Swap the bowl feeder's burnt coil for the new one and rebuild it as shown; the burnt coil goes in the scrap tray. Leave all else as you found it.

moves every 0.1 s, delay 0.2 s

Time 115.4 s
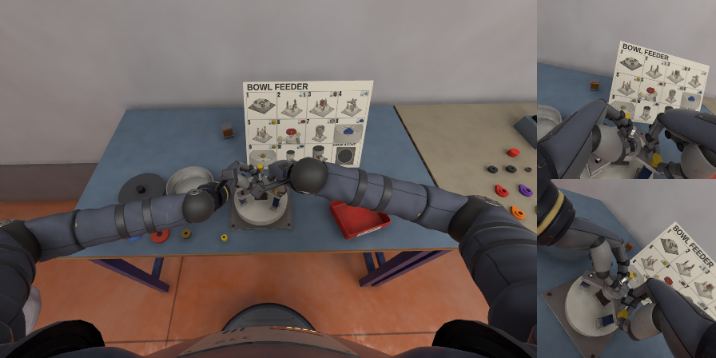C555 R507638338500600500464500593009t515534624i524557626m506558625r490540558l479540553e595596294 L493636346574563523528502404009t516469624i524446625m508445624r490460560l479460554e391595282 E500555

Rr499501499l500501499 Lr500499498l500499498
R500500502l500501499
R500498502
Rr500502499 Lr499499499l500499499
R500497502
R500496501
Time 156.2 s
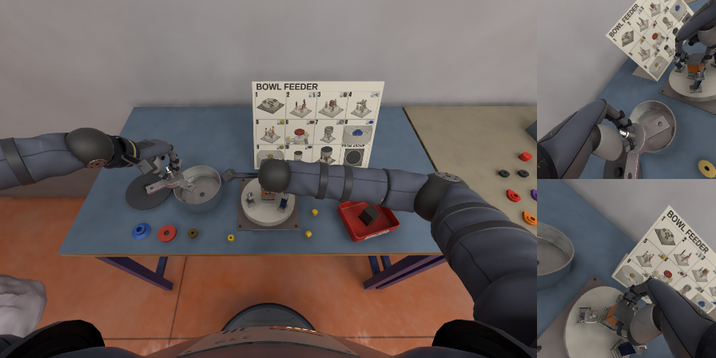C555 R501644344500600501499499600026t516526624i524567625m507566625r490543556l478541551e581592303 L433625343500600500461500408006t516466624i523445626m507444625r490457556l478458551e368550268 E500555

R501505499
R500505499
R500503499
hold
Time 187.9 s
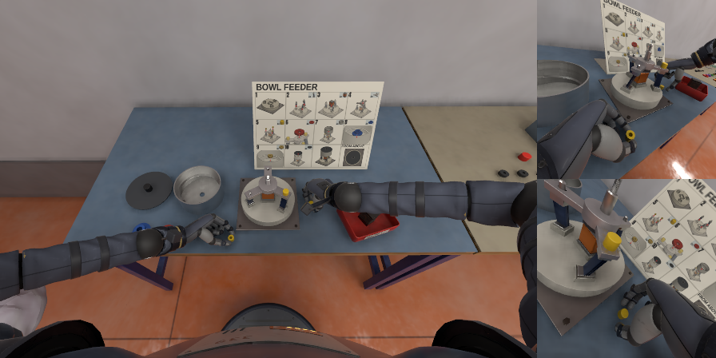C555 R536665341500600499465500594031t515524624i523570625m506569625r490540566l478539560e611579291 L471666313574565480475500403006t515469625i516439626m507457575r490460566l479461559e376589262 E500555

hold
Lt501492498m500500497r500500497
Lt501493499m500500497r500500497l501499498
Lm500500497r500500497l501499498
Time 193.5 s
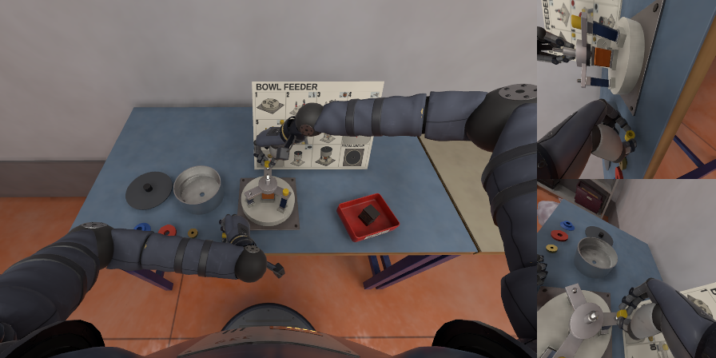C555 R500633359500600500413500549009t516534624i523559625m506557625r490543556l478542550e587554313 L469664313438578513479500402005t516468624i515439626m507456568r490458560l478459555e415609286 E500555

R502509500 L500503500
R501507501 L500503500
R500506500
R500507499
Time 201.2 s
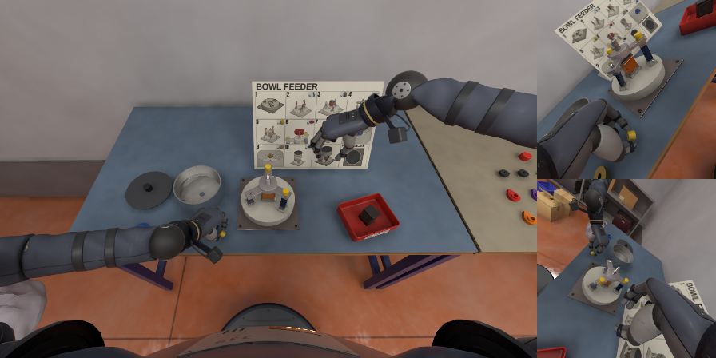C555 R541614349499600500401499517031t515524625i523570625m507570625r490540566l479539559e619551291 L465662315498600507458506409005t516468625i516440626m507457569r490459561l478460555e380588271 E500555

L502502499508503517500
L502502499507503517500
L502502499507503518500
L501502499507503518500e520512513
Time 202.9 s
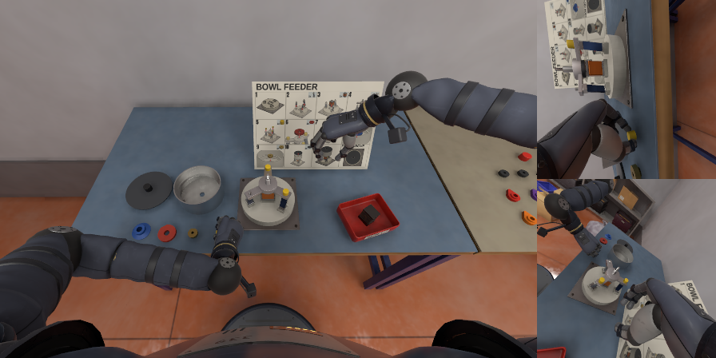C555 R541615349499600500401499517031t515524625i523570625m507570625r490540566l479539559e619552291 L464664316439569538445497417005t516468625i516440626m507457569r490459561l478460555e403605282 E500555

L500503499
hold
L500501500
hold
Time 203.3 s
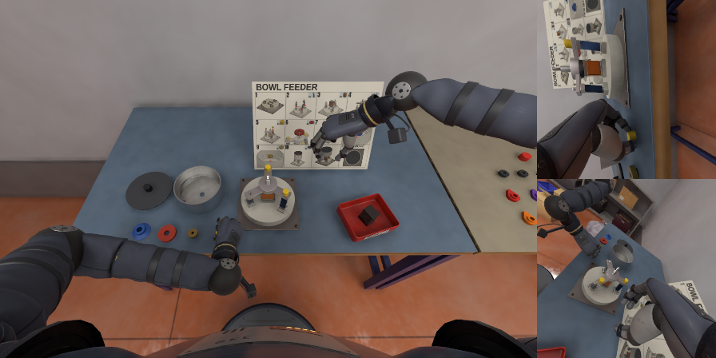C555 R541615349499600500401499517031t515524625i523570625m507570625r490540566l479539559e619552291 L464665316439569538445497417005t515468625i516440626m507457569r490459561l478460555e404605283 E500555

L500500500
hold
hold
Lt502494498i501506498
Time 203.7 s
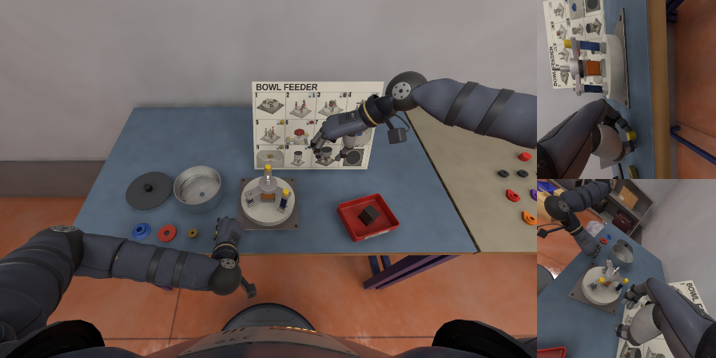C555 R541615349499600500401499517031t515524625i523570625m507570625r490540566l479539559e619552291 L464666316439569538445497417005t515469625i516440626m507457569r490459561l478460555e404605283 E500555

hold
hold
Li500505499
Lt500494499
Lt500495499m500500501r500500501
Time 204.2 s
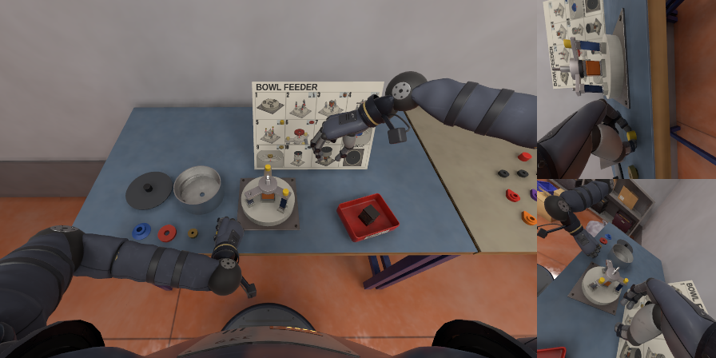C555 R541615349499600500401499517031t515524625i523570625m507570625r490540566l479539559e619552291 L464666316439569538445497417005t516469625i516440626m507457569r490459561l478460555e404605283 E500555

hold
Lt500496499i501504499
Lt500499500i500501500m500500499r500500499
Lt500501500i500499500m500500499r500500499
Lt500502500i499498500
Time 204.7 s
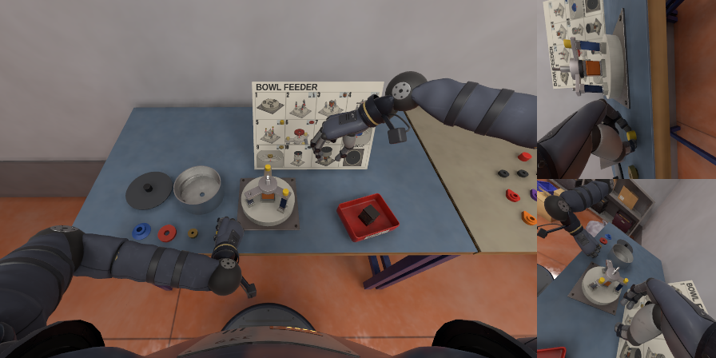C555 R541615349499600500401499517031t515524625i523570625m507570625r490540566l479539559e619552291 L464665316439569538445497417006t516469625i516440626m507457569r490459561l478460555e404605283 E500555

Lt500503500i499497500
Lt500504500i499495500
Lt500509499i500489499m500500502r500500502l500500502
Lt500506499i500491499m500501503l500501503
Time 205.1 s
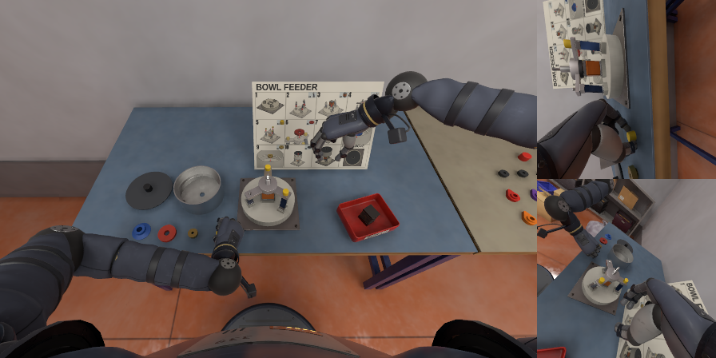C555 R541615349499600500401499517031t515524625i523570625m507570625r490540566l479539559e619552291 L464666316439569538445497417010t516472625i515437626m507456569r490459561l478460555e404605283 E500555

Li500494499m500501503
Li500499500m500500502r500500502l501501502
L500498500m500500502
L500492500r500500502l501500501
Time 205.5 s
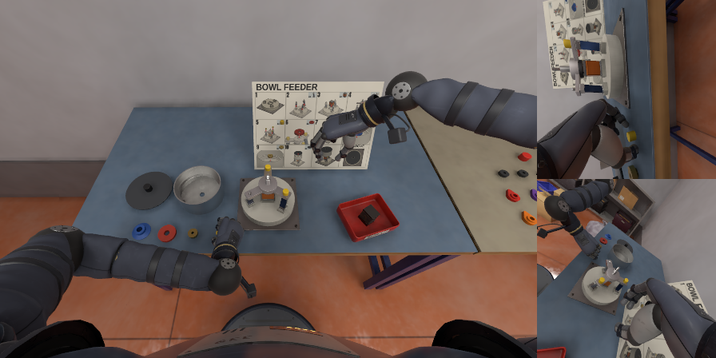C555 R541615349499600500401499517031t515524625i523570625m507570625r490540566l479539559e619552291 L464665316439569538445497417020t515478624i515428625m507457572r490459564l479461558e404605283 E500555

L500485500499499498500m499499502l500500501
L499486500497498494500r500501501
L498491501495496489500r500501501
L498494501494495486500
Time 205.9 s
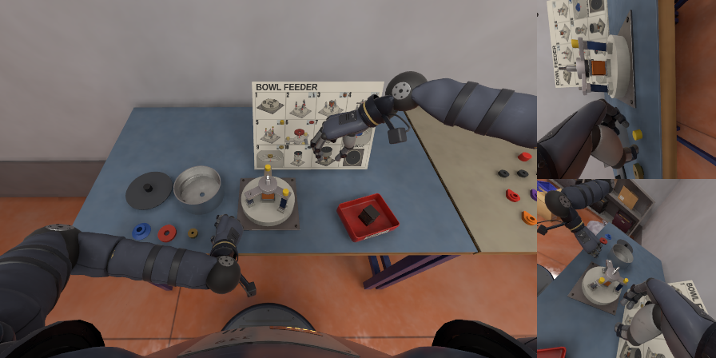C555 R541615349499600500401499517031t515524625i523570625m507570625r490540566l479539559e618552291 L464661316441572536446498416020t515478624i515428626m506457574r490459565l479461559e401603283 E500555

L497494501493495485500
L497494501493495485500e481487495
L497494501493495485500e481486495
L497493501493495485500e481486492
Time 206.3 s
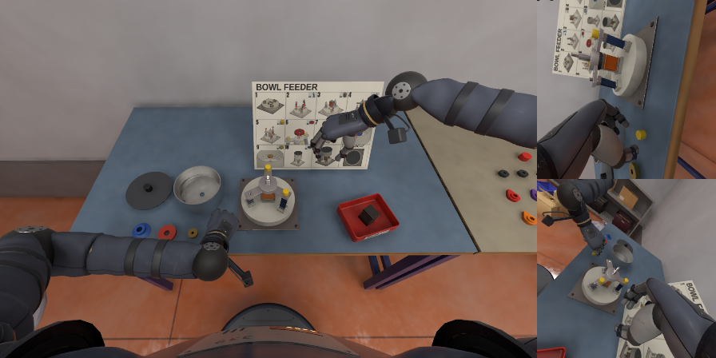C555 R541615349499600500401499517031t515524625i523570625m507570625r490540566l479539559e619552291 L464659316457587524452500412021t515478624i515428626m506456574r490460566l479461560e394598280 E500555

L497493501493495485500e481486490
L497494501493495484500e482486489
L497494501493495484500e482485489
L497494502493496485500
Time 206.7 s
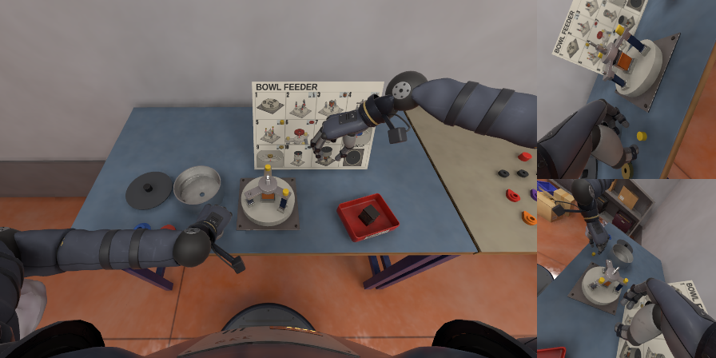C555 R541615349499600500401499517031t515524625i523570625m507570625r490540566l479539559e619552291 L463656316477597512459501409021t515478624i515428626m506456574r490460566l479461560e386592276 E500555

L497494502494496486500
L497496501495496489500
L498497500497497492500
L499498500498499496500
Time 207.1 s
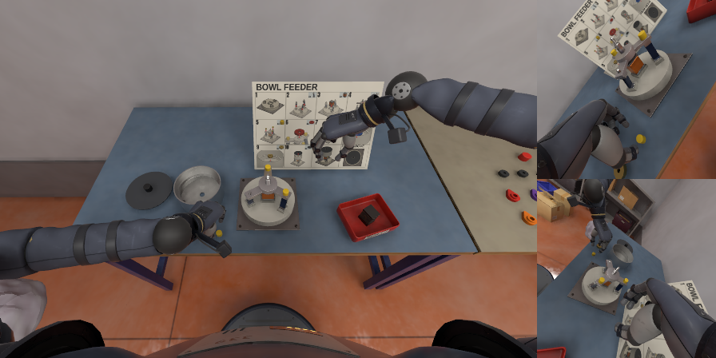C555 R541615349499600500401499517031t515524625i523570625m507570625r490540566l479539559e619552291 L463654316496600502465500406021t515478624i515428626m506456574r490460566l479461560e380587272 E500555

L500499500
L500500500500500500500
hold
L500500500
Lt499503501i500495501m500500504
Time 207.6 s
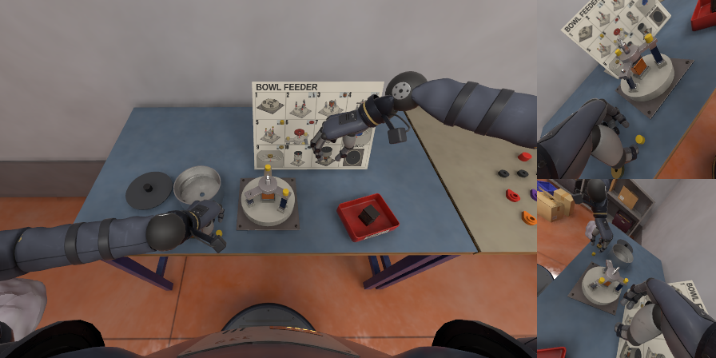C555 R541615349499600500401499517031t515524625i523570625m507570625r490540566l479539559e619552291 L463654316500600500466500406021t515478624i515428626m506456574r490460566l479461560e378586271 E500555

Lt499514502i502484502m499499521
Lt500525501i505474500m499478542
Lt500529498i505475498m499445545
Lt501522497i503482497m501445530
Li504491498m501458509
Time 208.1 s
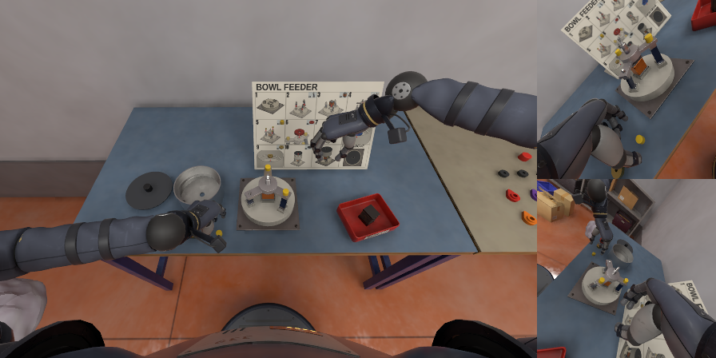C555 R541615349499600500401499517031t515524625i523570625m507570625r490540566l479539559e619552291 L463654316500600500466500406065t515500626i519403626m505437616r490460566l479461560e378586271 E500555

Lm501482500
Lt500501500m501492499
L500501500t500496501i501504501m501505500
L500510500t500488501i501512501m500512500
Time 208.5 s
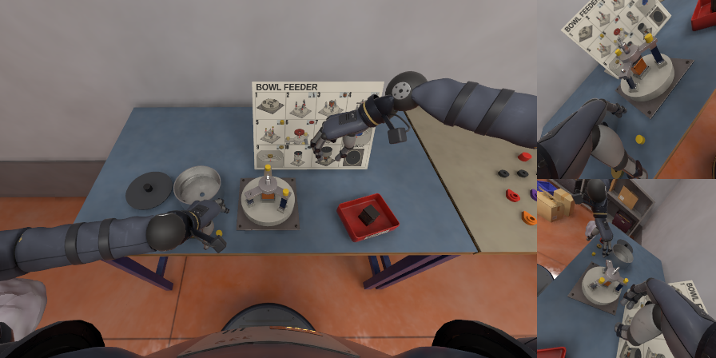C555 R541615349499600500401499517031t515524625i523570625m507570625r490540566l479539559e619552291 L463654316500600500466500406096t515513623i523395624m506395625r490460566l479461560e379586271 E500555

L499518499t500487501i500513500m500512500
L499520499t500488501i500511500m500512500
L499518499i500511500m500512500
L499515500t499495498i500513500m500512500
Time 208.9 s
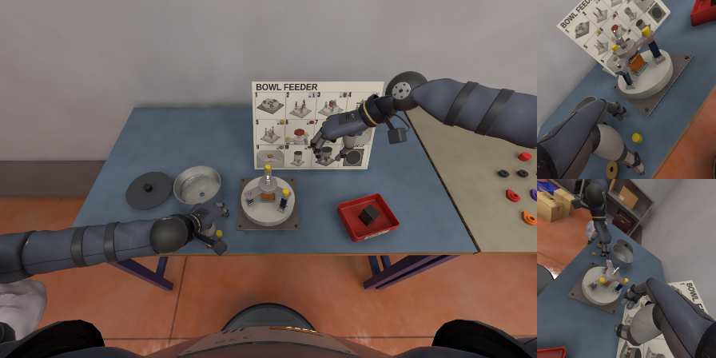C555 R541615349499600500401499517031t515524625i523570625m507570625r490540566l479539559e619552291 L463660316500600500466500406075t516499626i523409625m506408625r490460566l479461560e380589270 E500555

L500511500t499491499i500511500m500512500
L500506500t500490500i500511500m500512500
Lt500488500i500510500m500511500
Lt500489500i500505500m500505500
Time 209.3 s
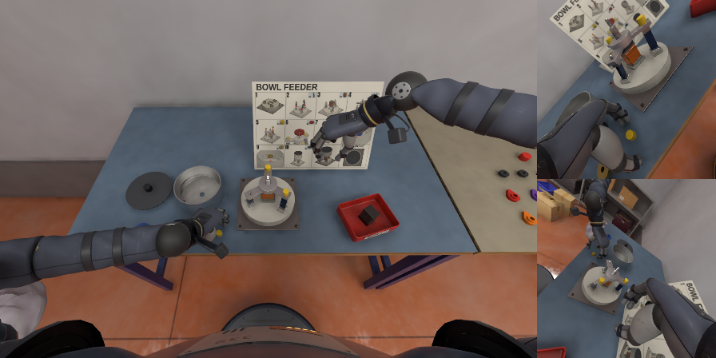C555 R541615349499600500401499517031t515524625i523570625m507570625r490540566l479539559e619552291 L462665316500600500466500406052t515490624i524423626m506423625r490460566l479461560e381591269 E500555

Lt500490500i500504500m500503500
Lt500499500i500503500m500503500
Lt501496499i500507499m500507499r500500498l500500498
Lt500496500i500506500m500505500r500500501l501500500
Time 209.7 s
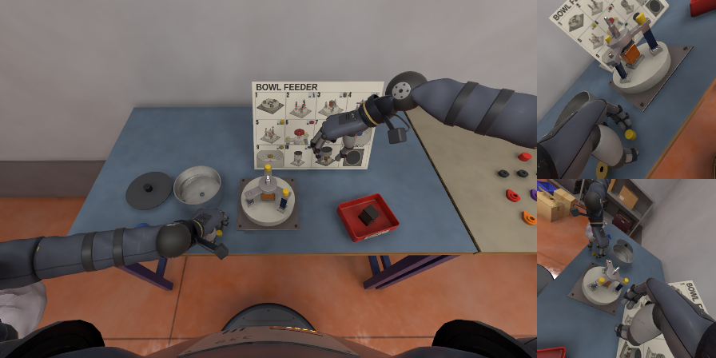C555 R541615349499600500401499517031t515524625i523570625m507570625r490540566l479539559e619552291 L462665316500600500466500406034t515479624i524430626m506430625r490460566l479461560e381591269 E500555

Li500505500m500505500
Lt500496500i500504500m500504500l500500501
Lt500496500i500505500m500505500
Lt500495500i500505500m500505500
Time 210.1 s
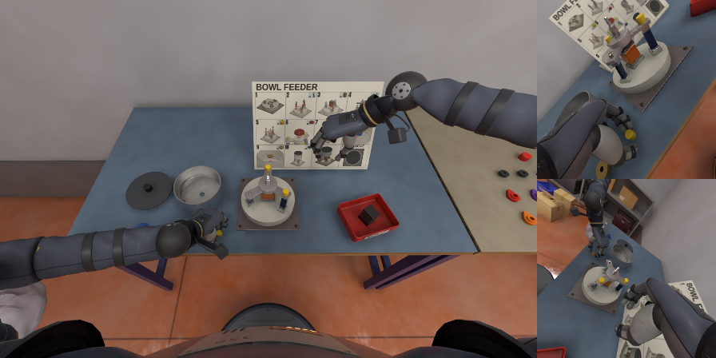C555 R541615349499600500401499517031t515524625i523570625m507570625r490540566l479539559e619552291 L462665316500600500466500406024t515475624i524437625m506436625r490460566l479461559e381591269 E500555

Li500505500m500505500
Lt500496500i500505500m500505500
Lt500495500i500505500m500505500
Lt499500500i500505500m500503500
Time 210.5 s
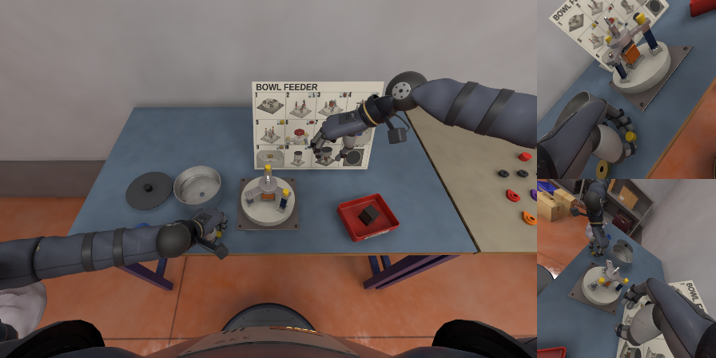C555 R541615349499600500401499517031t515524625i523570625m507570625r490540566l479539559e619552291 L462665316500600500466500406013t515471625i524443626m506443626r490460566l479461560e381591269 E500555

Lt500495499i499502499m500502499r500500499
Lt501488496i499504497m500504497r500500497l500500498
Lt502481494i498506497m499507496l501500497
Li499507497r500500497
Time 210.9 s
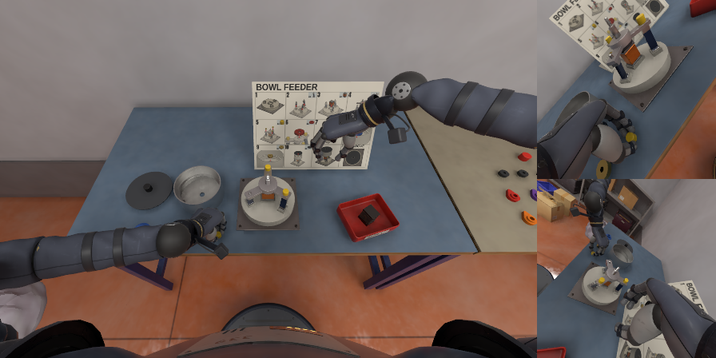C555 R541615349499600500401499517031t515524625i523570625m507570625r490540566l479539559e619552291 L462665316500600500466500406010t515469624i524444625m506444625r491460565l478461559e381591269 E500555

Li498509497m499508496r500500497l501499497
hold
Lr500500497l500500498
L500495500r500500497l500500498
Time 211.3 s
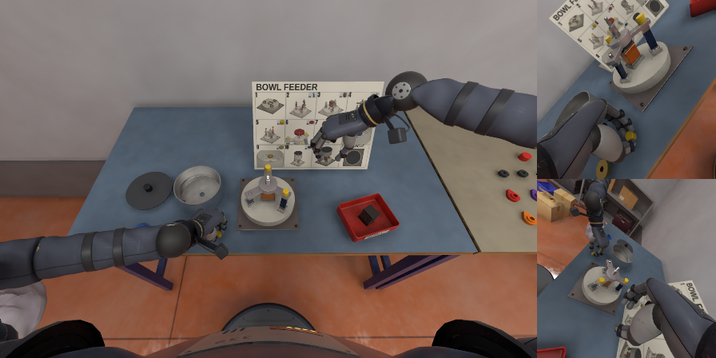C555 R541615349499600500401499517031t515524625i523570625m507570625r490540566l479539559e619552291 L462665316500600500466500406009t516468624i524444625m506444625r491460561l479460555e381591269 E500555

L501485500
L504473503t501484495r499499497l500499498e497489508
L510465509e501489515
L516461514e507492520
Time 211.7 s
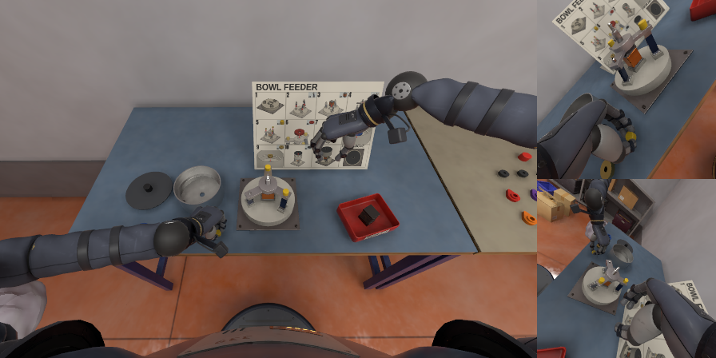C555 R541615349500600500401499517031t515524625i523570625m507570625r490540566l479539559e619552292 L464657317500600500466500406009t515468624i524444625m506444625r490460558l479460553e380588271 E500555

L520461517r500499499l500499498e512494524
L523463519e516495528
L526466521
L528472523r500499499
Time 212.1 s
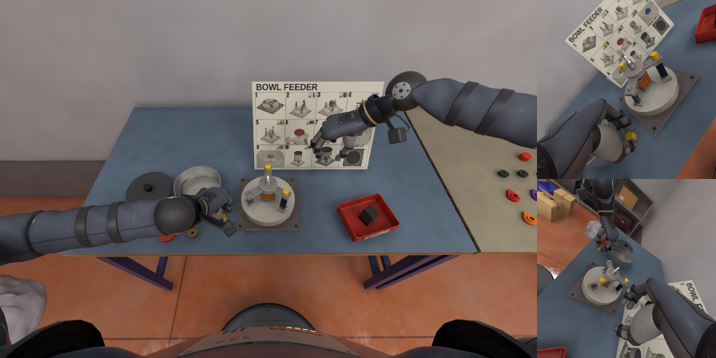C555 R541615349500600500401500517031t515524625i523570625m507570625r490540566l479539559e619551291 L473640324500600500466500406009t515468624i524444625m506444625r490459557l478459551e384585281 E500555

L530481525
L528490524
L522496519
L513499511
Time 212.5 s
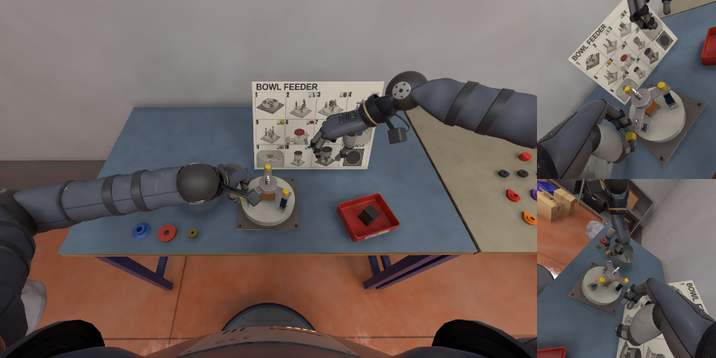C555 R541615349500600500401500517031t515524625i523570625m507570625r490540566l479539559e618552291 L484633334500600500466500406009t515468624i524444625m506444625r490458556l478458551e396586293 E500555

L505499504
hold
hold
hold
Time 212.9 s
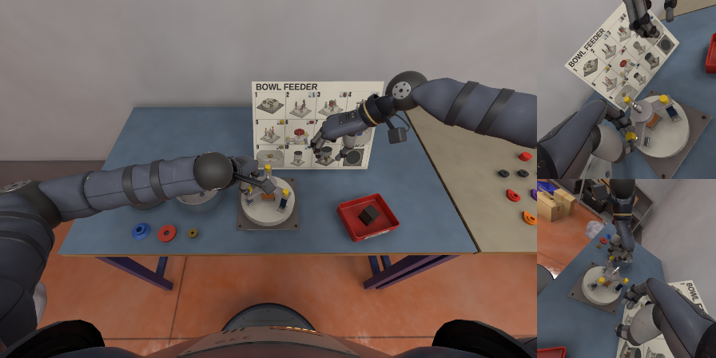C555 R541615349499600500401499517031t515524625i523570625m507570625r490540566l479539559e619552291 L487633337500600500466500406009t515468624i524444625m506444625r490458556l478458551e400586295 E500555

L501505501
L501509502
L501509501
L500507500
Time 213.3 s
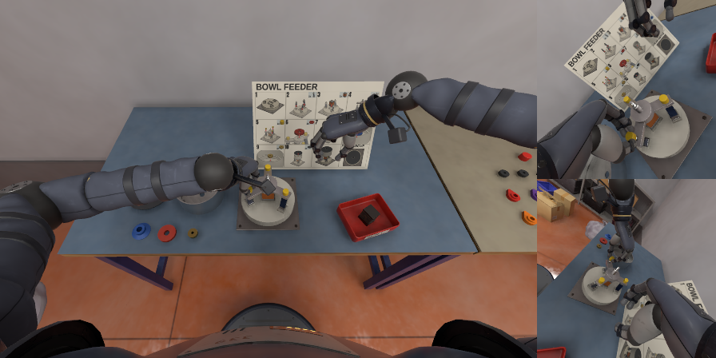C555 R541615349499600500401499517031t515524625i523570625m507570625r490540566l479539559e618552291 L487635337500600500466500406009t515468624i524444625m506444625r490458556l478458551e400587295 E500555

L500506500
L500506500e501499501
L500506500
L500505500
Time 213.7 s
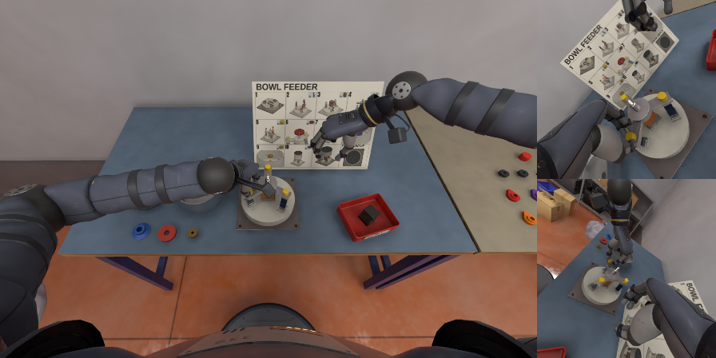C555 R541615349499600500401499517031t515524625i523570625m507570625r490540566l479539559e619552291 L488638337500600500466500406009t515468624i524444625m506444625r490458556l478458551e400588295 E500555

L499503500t500484495m500507497r500499500
L499501500
hold
hold
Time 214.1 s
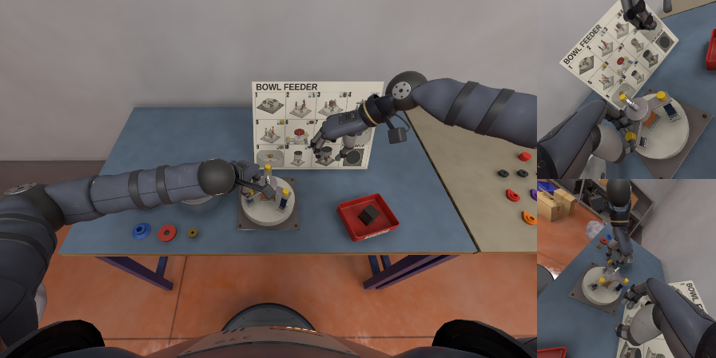C555 R541615349499600500401499517031t515524625i523570625m507570625r490540566l479539559e619552292 L488638337500600500466500406009t515468624i524444625m506444625r490457556l478458551e400588295 E500555

hold
L499501500t500488497i499507498m500505498
L499500500499499501500t500496499i500502499m500502499
Lt500501500i500499500m500499500
L500498500500500500500t500502500i500497500m500498500
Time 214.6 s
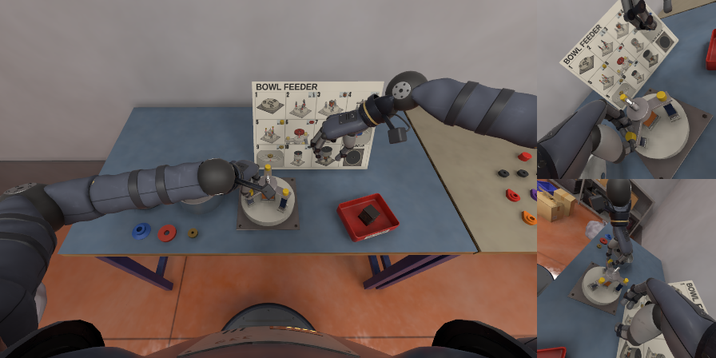C555 R541615349499600500401499517031t515524625i523570625m507570625r490540566l479539559e619552291 L487638337499600500467499406010t515469624i524444625m506444625r490457556l478458551e400588295 E500555

L499488499t500503500i499496500m500497500
L494478498t500504500i500496500m500496500
L477482493500502500500t500511500i500486500m500486500r500501502l500501504
L459494487500503500500t500518500i500479500m500478500r500502506l500501503
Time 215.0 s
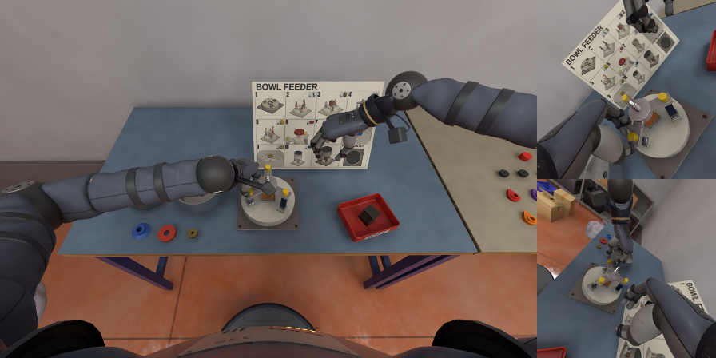C555 R541615349499600500401499517031t515524625i523570625m507570625r490540566l479539559e619552291 L486633337500600500467500406016t515472624i523440625m506441625r490457556l478458551e399586295 E500555

L450505484500504500500t500522500i500474500m500474500r500501504l501502506
L449511483500504500500t500514500r500501503l500501503e457481460
L451515484500504500500r500502503
L453518485500504500500r500502504l500500502
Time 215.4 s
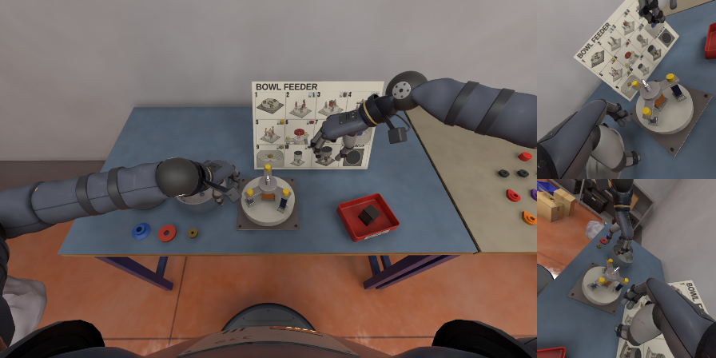C555 R542614349499600500401499517031t515524625i523570625m507570625r490540566l479539559e619551291 L464634330499600500461500408066t515494625i524413625m506413625r490459561l478461556e382579281 E500555

L454520485499503500500
L453520485499503500500
L453523485500504500500r500499501l500500502
L455525485500504500500r500499501
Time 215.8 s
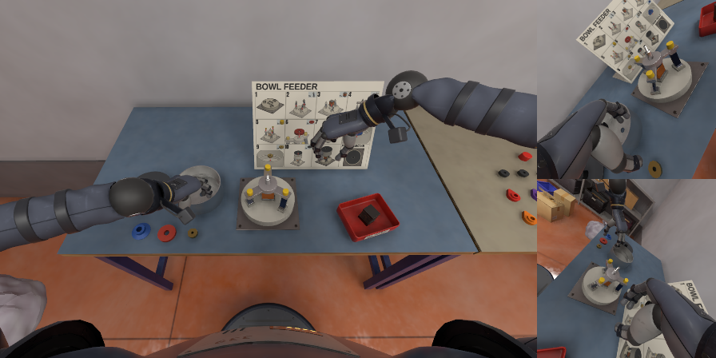C555 R541614349499600500401499517031t515524625i523570625m507570625r490540566l479539559e618551291 L446642324499600500457499410068t515494624i524412625m506412625r490461565l478461558e369570263 E500555

L458527486500503500500
L461528488500503500500l501500501
L469524491
L479516493500502500500
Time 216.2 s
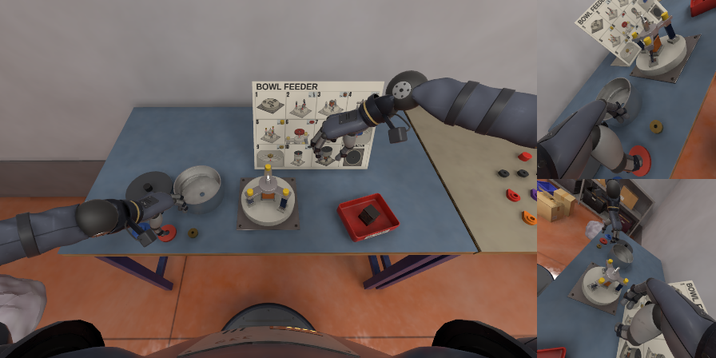C555 R541614349499600500401499517031t515524625i523570625m507570625r490540566l479539559e619551291 L426655317499600500452500412068t515494624i524412625m506412625r490460566l479461560e364564251 E500555

L490508496
L497502499500500500500
hold
hold
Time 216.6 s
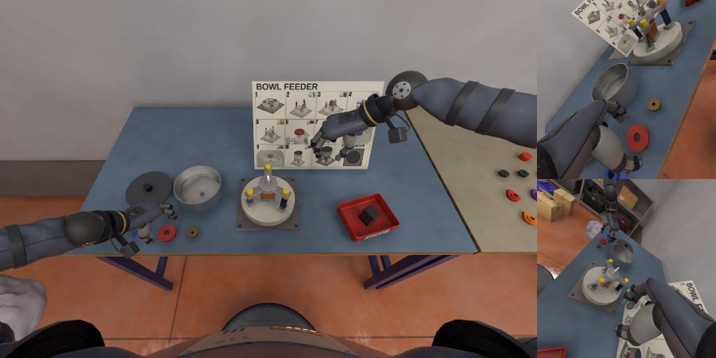C555 R541614349499600500401499517031t515524625i523570625m507570625r490540566l479539559e619551291 L422658316500600500450500413068t515494624i524412625m506412625r490460566l479461560e364563249 E500555

L501509501
L501517500
L500518500
L500513500
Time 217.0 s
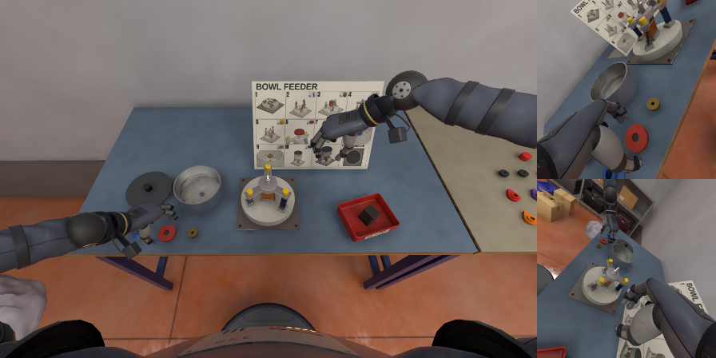C555 R541614349499600500401499517031t515524625i523570625m507570625r490540566l479539559e619551291 L422662316500600500451500413068t515494624i524412625m506412625r490460566l479461560e364565250 E500555

L500507500
hold
hold
hold
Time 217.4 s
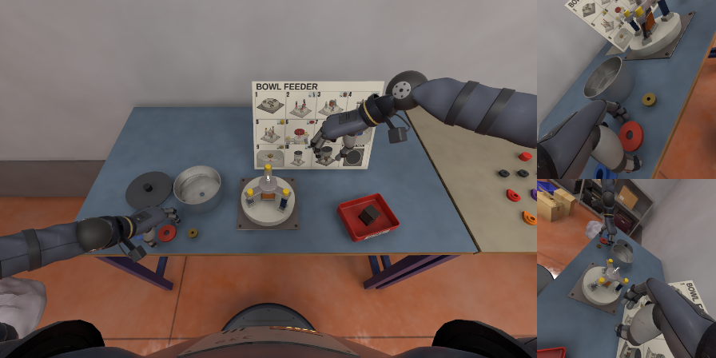C555 R541614349499600500401499517031t515524625i523570625m507570625r490540566l479539559e619551291 L422665316500600500451500413068t515494624i524412625m506412625r490460566l479461560e365568251 E500555

Lt500495500i500505500m500505500
hold
Li500505500m500505500
Lt500496500i500505500m500505500
Lt500496500i500505500m500505500
Lt500496500i500505500m501505500
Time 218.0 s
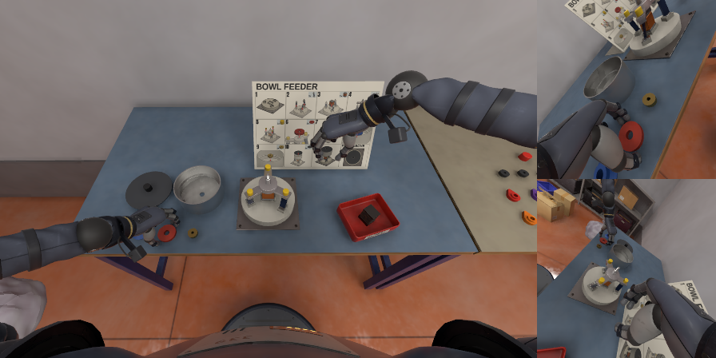C555 R541614349499600500401499517031t515524625i523570625m507570625r490540566l479539559e619551291 L422665316500600500451500413057t515489624i524418625m506418625r490460566l479461560e365568251 E500555

Lt500496500i500505500m501505500
Lt500496500i500505500m500505500
Lt500499500i500501500m499500500
Lt500493499i499502499m500502499r500500499l500500499
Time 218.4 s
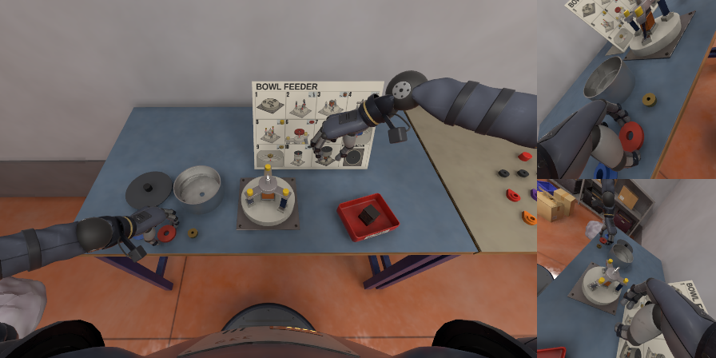C555 R541614349499600500401499517031t515524625i523570625m507570625r490540566l479539559e619551291 L422665316500600500451500413049t515487625i524422625m507422625r490460566l479461560e365567251 E500555

Lt501487498i499504499m500504498r500500497l500500497
L500501500t501485498i499506499m500506498
Li500507500r500500497
Lt501486498i500509499m500508499r500500497l501500498
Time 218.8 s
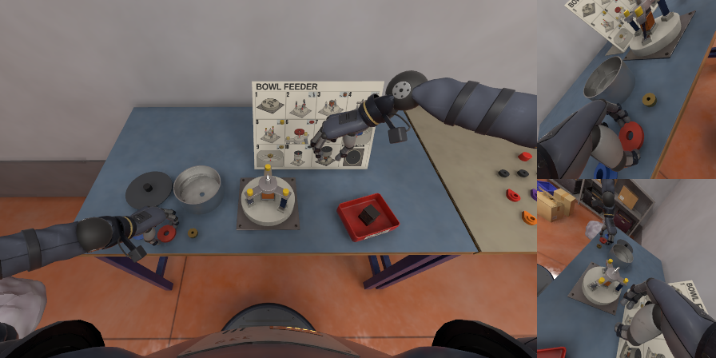C555 R541614349499600500401499517031t515524625i523570625m507570625r490540566l479539559e619551291 L422665316500600500451500413047t515485624i524422625m506422625r490460563l479461558e365568251 E500555

Ll501499498
Li499508499r500500497l501499498
Lr500500497l500500498
L500500499
Lr499499497l500500498
